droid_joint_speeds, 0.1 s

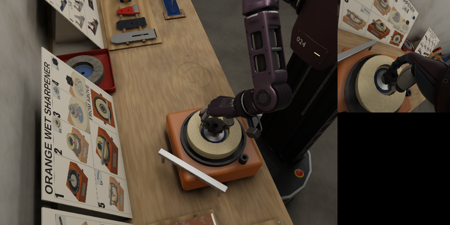R joints 123 -11 -131 86 -74 80 -40, 495 41 995, 1 -1 -100, 52 -85 1, 33, tips 4 16 104, 22 60 105, 8 65 106, -8 36 47, -18 35 43. Torso joints 656. Base. Camera 841 323 1676, -32 -47 -82, -84 54 2

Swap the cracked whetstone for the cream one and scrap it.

[0.02, 0.09, 0.09, 0.17, -0.23, -0.04, -0.12, 0.52, -0.003, -0.017, -0.009, 0.002, 0.017, 0.002, -0.003, 0.025, 0.003, 0.000, 0.000, 0.000, 0.000, 0.000, 0.000, 0.001, 0.000, 0.000, 0.00]
